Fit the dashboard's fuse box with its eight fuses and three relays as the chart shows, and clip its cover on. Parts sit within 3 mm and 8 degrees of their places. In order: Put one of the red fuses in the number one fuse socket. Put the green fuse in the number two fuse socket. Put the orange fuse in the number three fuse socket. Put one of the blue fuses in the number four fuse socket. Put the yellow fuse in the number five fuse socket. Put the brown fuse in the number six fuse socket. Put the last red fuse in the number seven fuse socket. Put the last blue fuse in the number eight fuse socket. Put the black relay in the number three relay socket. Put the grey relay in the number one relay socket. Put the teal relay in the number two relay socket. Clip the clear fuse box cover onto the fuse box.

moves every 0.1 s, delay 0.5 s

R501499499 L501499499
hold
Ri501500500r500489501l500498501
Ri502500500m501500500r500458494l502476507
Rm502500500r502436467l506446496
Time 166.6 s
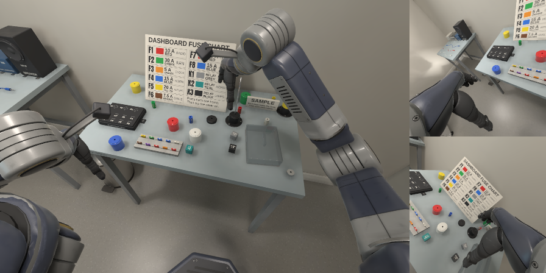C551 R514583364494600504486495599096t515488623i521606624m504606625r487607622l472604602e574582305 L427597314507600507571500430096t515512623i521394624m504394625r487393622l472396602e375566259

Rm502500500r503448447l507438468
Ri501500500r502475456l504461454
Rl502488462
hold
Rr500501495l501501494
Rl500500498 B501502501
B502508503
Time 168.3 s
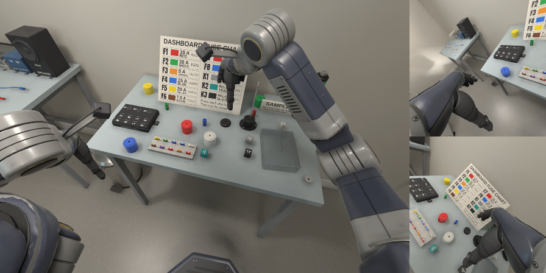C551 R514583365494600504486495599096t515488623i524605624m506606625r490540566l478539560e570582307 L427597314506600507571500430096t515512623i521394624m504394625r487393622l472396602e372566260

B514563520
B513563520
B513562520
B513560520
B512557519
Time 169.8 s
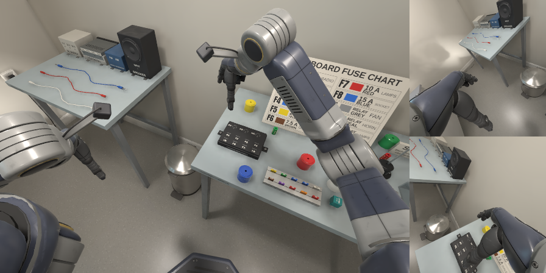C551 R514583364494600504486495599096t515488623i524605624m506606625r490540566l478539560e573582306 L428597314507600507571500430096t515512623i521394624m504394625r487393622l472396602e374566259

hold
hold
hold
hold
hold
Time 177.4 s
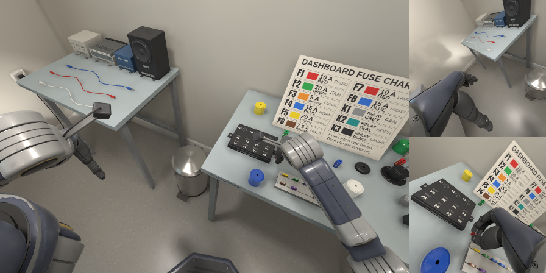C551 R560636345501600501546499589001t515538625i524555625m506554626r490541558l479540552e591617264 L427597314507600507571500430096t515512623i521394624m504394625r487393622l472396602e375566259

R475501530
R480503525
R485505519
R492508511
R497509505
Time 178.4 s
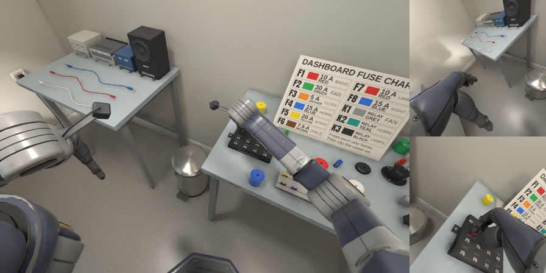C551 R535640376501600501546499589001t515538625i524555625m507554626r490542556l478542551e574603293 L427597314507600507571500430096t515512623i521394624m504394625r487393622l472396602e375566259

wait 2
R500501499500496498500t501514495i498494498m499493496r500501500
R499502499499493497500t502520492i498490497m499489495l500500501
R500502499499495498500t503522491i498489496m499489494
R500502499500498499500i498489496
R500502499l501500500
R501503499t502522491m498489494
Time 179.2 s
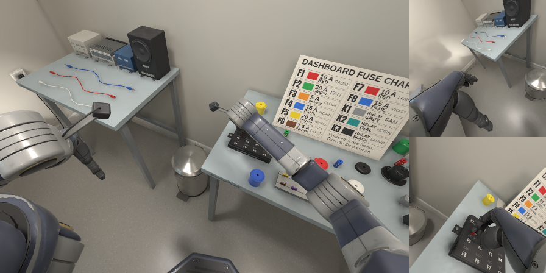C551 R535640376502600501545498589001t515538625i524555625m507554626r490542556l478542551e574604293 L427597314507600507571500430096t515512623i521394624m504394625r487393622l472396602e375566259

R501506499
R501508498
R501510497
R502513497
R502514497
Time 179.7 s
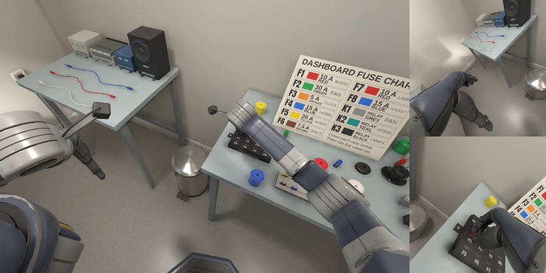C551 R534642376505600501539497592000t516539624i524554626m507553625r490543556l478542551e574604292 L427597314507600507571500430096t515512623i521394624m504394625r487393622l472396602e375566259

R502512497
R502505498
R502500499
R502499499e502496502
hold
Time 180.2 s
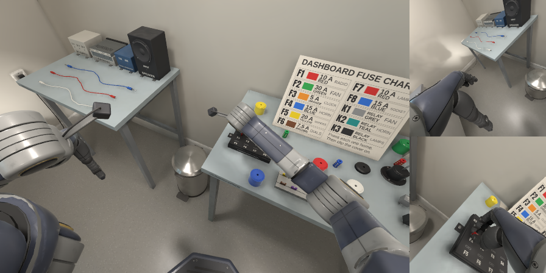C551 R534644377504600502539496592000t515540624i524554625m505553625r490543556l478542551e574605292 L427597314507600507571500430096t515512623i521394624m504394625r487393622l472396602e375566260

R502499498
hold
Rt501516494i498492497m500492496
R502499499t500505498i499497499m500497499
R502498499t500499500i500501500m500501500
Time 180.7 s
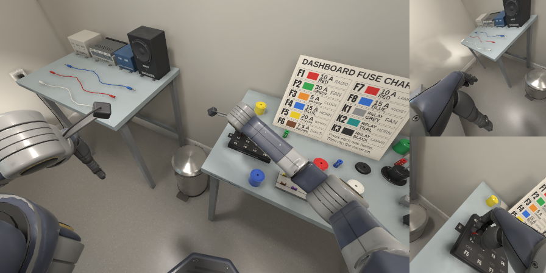C551 R534644376504600501539498592000t515540624i524554625m505553625r490543556l478542551e575604292 L427597314507600507571500430096t515512623i521394624m504394625r487393622l472396602e375566259

Rt500498500i500502500m500502500
Rt500497500i500503500m500503500
R501498499t500497500i500504500m500504500
R501496499500501500500t500495500i499505500m500505500r500499502l500499501
R501491499500504503500t500497500r500498506l501498505
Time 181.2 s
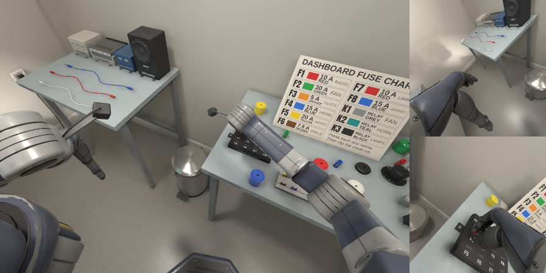C551 R534644376504600501539497592000t515539624i525554626m505554626r490543556l478542551e575604292 L427597314507600507571500430096t515512623i521394624m504394625r487393622l472396602e375566259

R501487498500507505500m501502500r500499504l500499504
R501490499m501501500l500499503
R500496499500502501500r500500502l500500502
hold
R501499499r500500502
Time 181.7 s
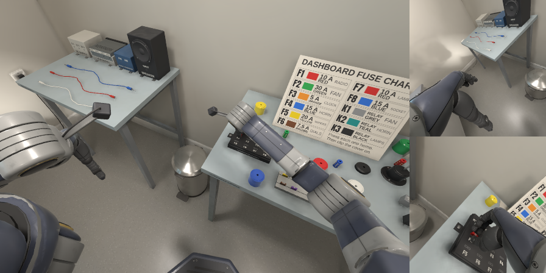C551 R535642376504600501541498591011t515534624i524560626m505559626r490542557l478541552e574603293 L427597314507600507571500430096t515512623i521394624m504394625r487393622l472396602e375566259

Rr500500502l500500502
Rr500500502
R501499499r500500502
Rl501500501
R501499499r500499501
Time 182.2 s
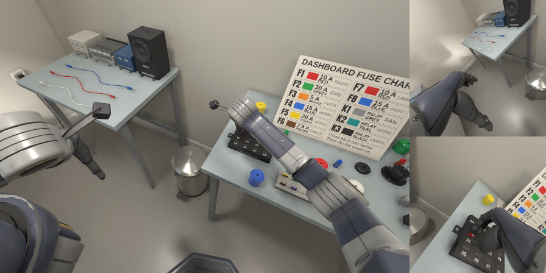C551 R534639376500600500546500589013t516533624i524561626m506561626r490541563l478540557e574603293 L427597314507600507571500430096t515512623i521394624m504394625r487393622l472396602e375566259

Rr500499501
Rl500499501
hold
Rt499505500i500494500m500494500
hold
R501500499t500505500i500494500m500494500
Rt500505500i500493500m500494500
Rt500504500
Rt500505500
Rt500503499i499496499m500497499
R501500499t501507498i499496498m500496498r500500499l501501499
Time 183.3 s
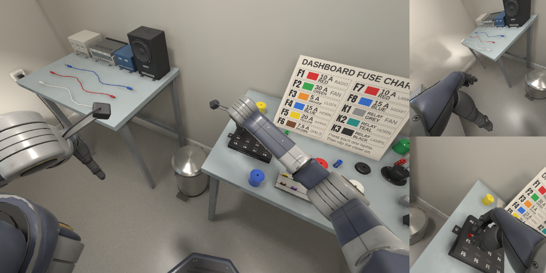C551 R535639376500600500546500589004t515537624i524556626m506556626r490540566l478539560e574603293 L427597314507600507571500430096t515512623i521394624m504394625r487393622l472396602e375566259

R501502499t501506498r500500497l501500497
R501505498t500503499i500499499m500498499l501500497
R500508498t500504499m499498499l500500498
R501513498r500501498l500501499
R500515497i499498500l500501499
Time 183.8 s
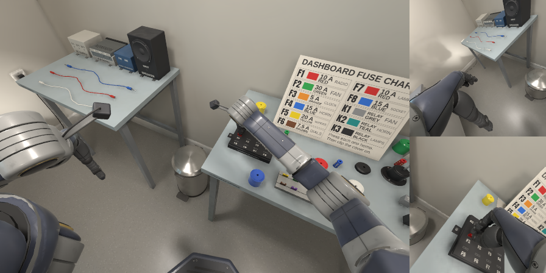C551 R535639376500600500546500589000t515541625i524550626m507551626r490540566l478539560e574603293 L427597314507600507571500430096t515512623i521394624m504394625r487393622l472396602e375566259

R500513496t501508497i499495499m500497500
Rl500500499
hold
Rt501508498i499499499m500500501
R502506494t501506498i499501500m500502501
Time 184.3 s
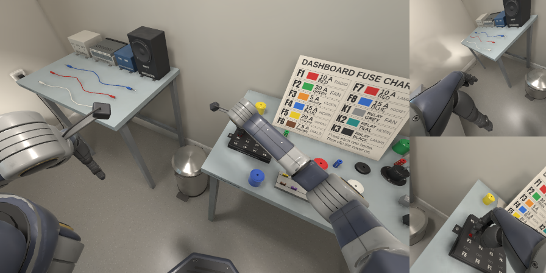C551 R535642376500600502546498589000t515541625i524550625m506548624r490540562l479540557e574604293 L427597314507600507571500430096t515512623i521394624m504394625r487393622l472396602e375567259

R505496491t500500499i500506501m500508502r500500502l501500502
R513490484t500493500i501512501m500512502r500499503l500500502
R522487476t500491500i501512501m500512501r500499503e521507484
R529490468i500512500r500500502l500500502e526511476
R533495463i500506499r500500502l501499502e524515468
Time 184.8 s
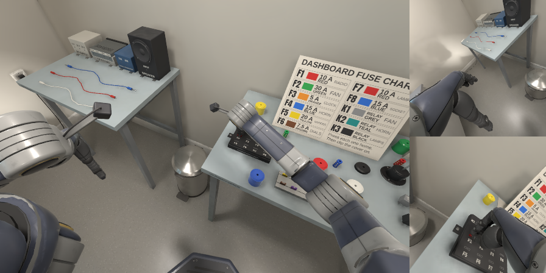C551 R535642376500600502546498589000t515540625i524548625m506547623r490541562l478540556e574605293 L427597314507600507571500430096t515512623i521394624m504394625r487393622l472396602e375567260

R535498462l500500501e521517462
R535499462l500500501e518517459
R535500462500499499500e515517457
R535500462e511516455
R535501462e505515453
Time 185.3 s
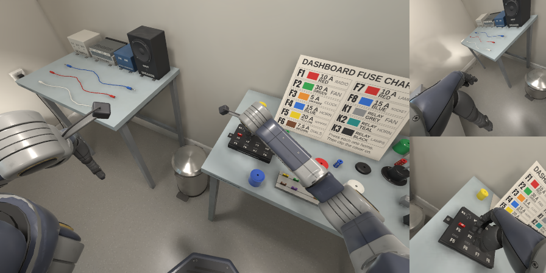C551 R545637364500600501546499589014t515532624i524561626m506561625r490540565l478540558e585610281 L427596314507600507571500430096t515512623i521394624m504394625r487393622l472396602e375566259

R534501463e500514453
R531504466e495513455
R527509470e490511458
R520513477e486510465
R513516486e485508474
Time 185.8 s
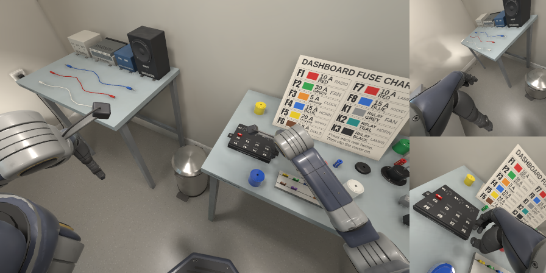C551 R564637344500600502545498589015t515531624i524562625m506562625r490540566l478539560e592619256 L427597314507600507571500430096t515512623i521394624m504394625r487393622l472396602e375566259

R507517493e488506483
R503514497e492504490
R501508498e496502495
R500503499e499501498
R500501499501500500500e500501499
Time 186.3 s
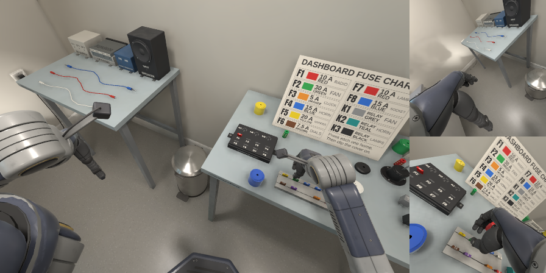C551 R578642329500600502545498589015t515531624i524562625m506562625r490540566l478539560e585625236 L427597314507600507571500430096t515512623i521394624m504394625r487393622l472396602e375566259

Re500500499
hold
hold
R500500499
hold
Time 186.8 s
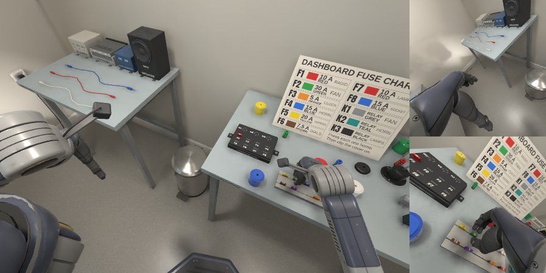C551 R579647328501600501545499589015t515531624i524562625m506562625r490540566l478539560e583627232 L427597314507600507571500430096t515512623i521394624m504394625r487393622l472396602e375567259

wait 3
R500500499
hold
hold
R499501499t500505500i500496500m500495500
R499502500
Ri500496500m500495500
Rt500504500i500495500m500494500
R500500499t500504500m500495500
Rt500504500i500495500m500494500
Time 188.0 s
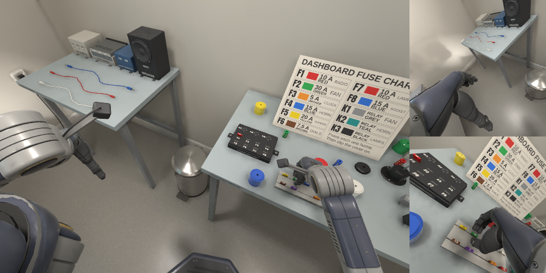C551 R579647328501600502545498589015t515531624i524562625m506562625r490540566l478539560e583627232 L427597314507600507571500430096t515512623i521394624m504394625r487393622l472396602e375566259

Rt500499500m500500499
R500498499t500505498i499498499m500497498r500500499
R500490500t501510496i499497498m500496497r500500497l501500498
R498480502t501513496m500495498
R492477510t501511497i499496499r500500497l501500497
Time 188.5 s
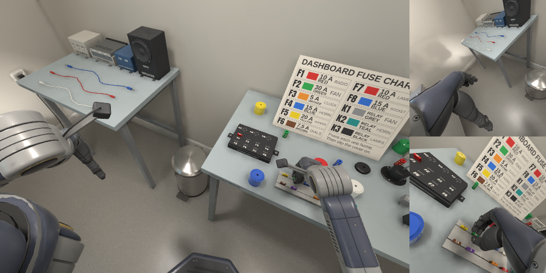C551 R579648328501600502545498589003t515537625i524556626m506554626r490540566l478539560e583627232 L427597314507600507571500430096t515512623i521394624m504394625r487393622l472396602e375566259

R484479519t501509497r500500497
R476485529i499495498m499494497r500500497l501500498
R471491536r500500497l500500498e513483553
R467496540500500500500e506481554
R466499540i499496499m500495498r500501497l500500498e496482551
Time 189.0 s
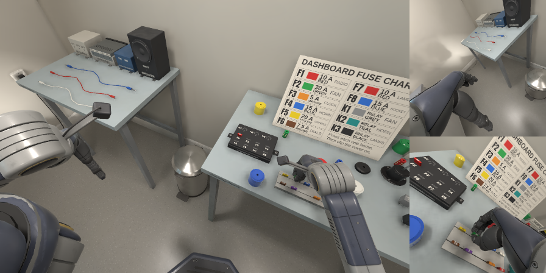C551 R578642329501600502545498589001t515539624i524555625m507554625r490540564l479540558e587625238 L427597314507600507571500430096t515512623i521394624m504394625r487393622l472396602e375566259

R466499540e490483547
R467499538501500500500r500501498l500501498e486483544
R471500535e484484538
R475502530r499501498l500501498e484486530
R480504524
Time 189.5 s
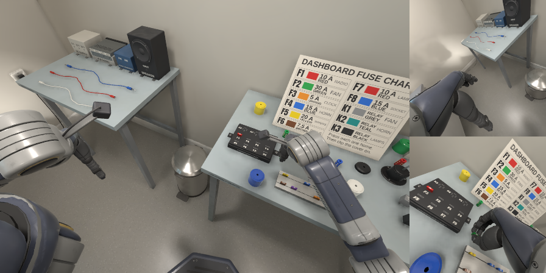C551 R563636347501600501545499589000t515538624i524555625m506553625r490540560l479540555e591616266 L427597314507600507571500430096t515512623i521394624m504394625r487393622l472396602e375566259

R485506519
R491508511r500502499l500501499
R496509504
R500506500
hold
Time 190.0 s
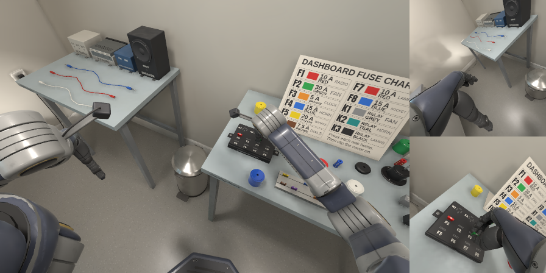C551 R547637367501600501546499589000t515538624i524555625m507553625r490541557l478541552e583608285 L427597314507600507571500430096t515512623i521394624m504394625r487393622l472396602e375566259

hold
hold
hold
hold
hold
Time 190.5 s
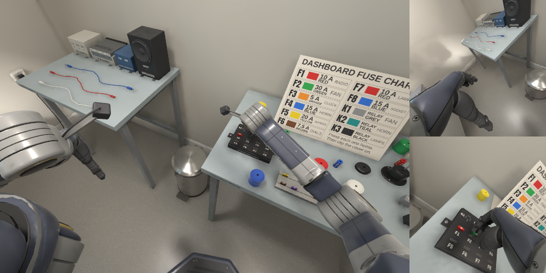C551 R543641371501600501546498589000t515538624i524555625m507553625r490543556l478542551e580607287 L427597314507600507571500430096t515512623i521394624m504394625r487393622l472396602e375566259

R499501499503496497500t501515495i498493497m499493496r500500501
R498503499505491495500t502520492i498491496m499490495
R499504498503493497500
R501502499i498491496
R501502499m498490495r500500499
R501503499
R500506499
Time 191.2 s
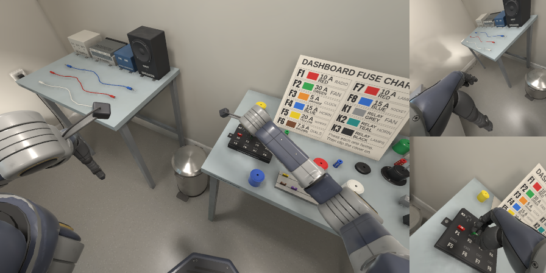C551 R543641371505600505539493592000t515539624i524554625m507553625r490543556l478542551e581608285 L427597314507600507571500430096t515512623i521394624m504394625r487393622l472396602e375566259

R501508498
R501511497500500500500
R501513497
R501513498
hold
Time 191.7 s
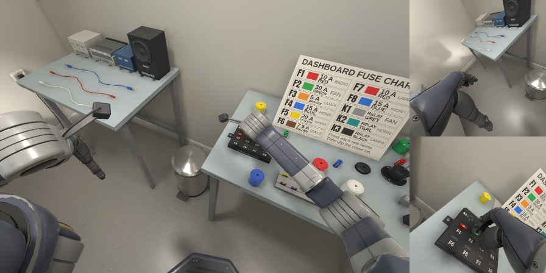C551 R543643372505600507538492592000t515539624i523554625m506553625r490543556l478542551e581609284 L427597314507600507571500430096t515512623i521394624m504394625r487393622l472396602e375566259

R502506499
R502502499e502497502
R501501499
hold
hold
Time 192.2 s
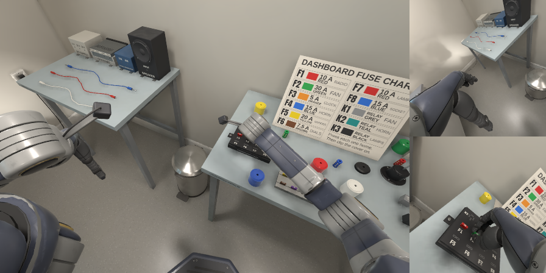C551 R543644372505600508537491592000t515540623i524554625m506553625r490543556l478542551e581610284 L427597314507600507571500430096t515512623i521394624m504394625r487393622l472396602e375567260

hold
R501500499t502515494i498493497m500492496
Rt501505499i499498500m500497499
Rt500499500i500501500m500501500
R501499499t500498500i501502500m500502500
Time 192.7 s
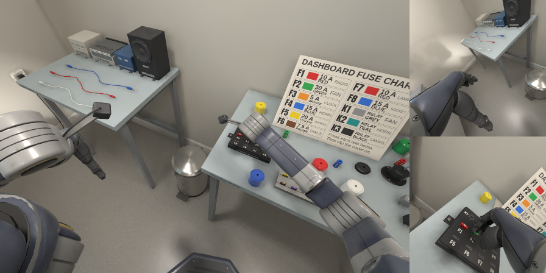C551 R543644371505600507537492592000t515540624i524554625m506553625r490543556l478542551e581609284 L427597314507600507571500430096t515512623i521394624m504394625r487393622l472396602e375566259

Rt500497500i501503500m500503500
R501498499500501500500t500497500i500504500m500504500
R502491499497505503500i500502500
R503485500494509506500t500498500i500501500m500504500r500499502l500499501
R502489500495507504500i500501500r500497503l501497503
Rt500498500r500498506l500499504
R500499499500500500500r500499504l501499503
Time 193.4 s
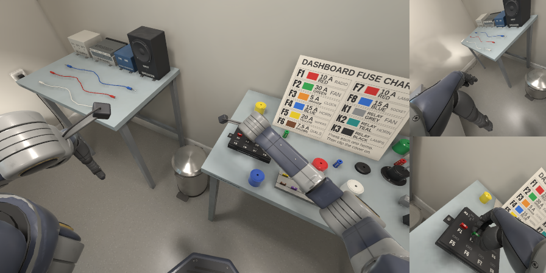C551 R543644371505600506538492592005t515537624i524557625m506556626r490543556l478542551e581609284 L427597314507600507571500430096t515512623i521394624m504394625r487393622l472396602e375566259

Ri500501500l501500506
R501499499r500501504
hold
Rt500504500i500496500m500495499r500500504l500500502
Rr500499502
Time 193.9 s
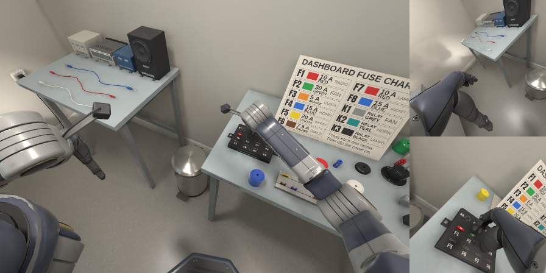C551 R543640371500600500546500589011t515534624i524560625m506560626r490540560l478540554e580606288 L427597314507600507571500430096t515512623i521394624m504394625r487393622l472396602e375566259

R501500499i500496500m500495500
Rt500504500i500495500m500496500
Rm500496500
Rt500503500i500495500m500496500
Rt500504500i500496500
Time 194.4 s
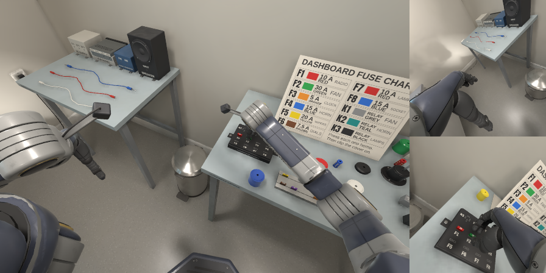C551 R543640371500600500546500589009t515535624i524559625m506558625r490541565l479539560e580606288 L427597314507600507571500430096t515512623i521394624m504394625r487393622l472396602e375566259

hold
Rt500501500
R500500499t501507497i499496498m500496498r500500499l500500499
R500502499t501513495i498493497m500493496r500500497l500500497
R501505498t502517494i497492497m500491496l501500497
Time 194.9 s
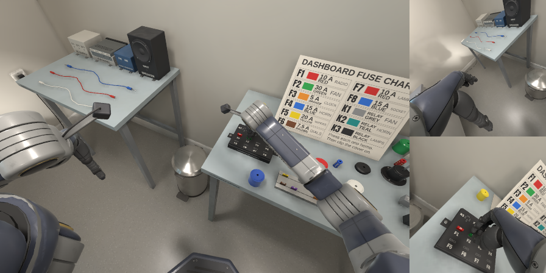C551 R543640371500600500546500589000t515540624i524552625m506552625r490540566l479539560e580607287 L427597314507600507571500430096t515512623i521394624m504394625r487393622l472396602e375566259

R501508498t501508498i498496499m500496499r500500497l501501497
R501512497t500502499i499498499m500499500r500500497l501501497
R500515497t500505498i500497499m499499500
R500513497t501512495i499494497m499496498r500501497l500500498
Rt501514495i498493498m499495499l500500498
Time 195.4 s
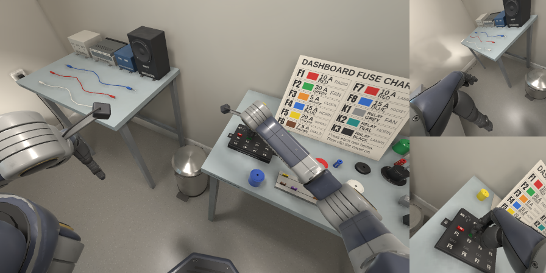C551 R543640371500600500546500589000t515543623i524550625m506550625r490540564l479539558e580607287 L427597314507600507571500430096t515512623i521394624m504394625r487393622l472396602e375566259

Rt501512496i498495498m500497499
Rt501513496i498495498r499501498l500501498
R502506494t501511496i500499499m500499500r499501499l500501500
R505497491t501503498i500504500m500506501r500500502l500500502
R512490484t500493500i501511501m500512502r500499507l500499503
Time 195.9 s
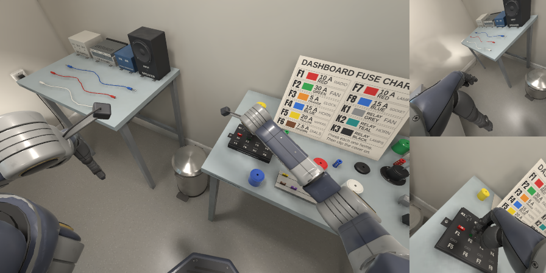C551 R544642372500600502546499589000t515542624i524549625m506547623r490541560l479540554e580608287 L427597314507600507571500430096t515512623i521394624m504394625r487393622l472396602e375567260

R520487474t500489500i501514501m500513501l501497504e518507481
R527490465t500490501i501511500l501498503e521511472
R530495461r500500502l501499503e518516463
R532498460e514517458
R532500460500500500500e511517455
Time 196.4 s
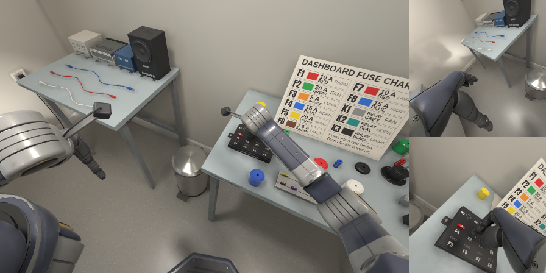C551 R545641369500600500546500589000t515542623i523549625m506550624r490541560l478541554e582609284 L427597314507600507571500430096t515512623i521394624m504394625r487393622l472396602e375566259

R532500460l500500501e506517453
R532500459e501516452
R533500459e495514451
R533500459500500499500e489513451
R532501459e484512452
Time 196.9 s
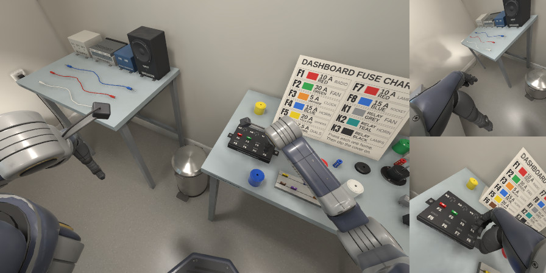C551 R560637350500600501546499589015t515531624i524562626m506562625r490540566l479539558e590617264 L427597314507600507571500430096t515512623i521394624m504394625r487393622l472396602e375567259

R531502461e479510455
R528504464e478506460
R525507469e485500463
R519512477500499499500e513486463
R513517484e542470465
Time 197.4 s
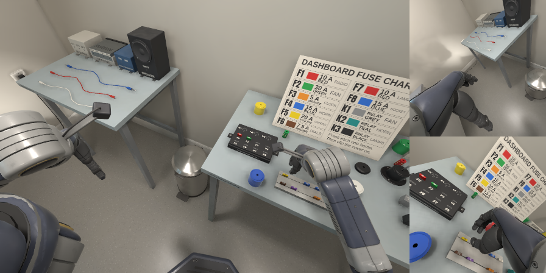C551 R577637329500600502546498589016t515531624i524562626m506562625r490540566l479538559e586625236 L427597314507600507571500430096t515512623i521394624m504394625r487393622l472396602e375567259

R507518490e542468475
R504514495499501501500e524480488
R501509498e509492496
Re503498499
hold
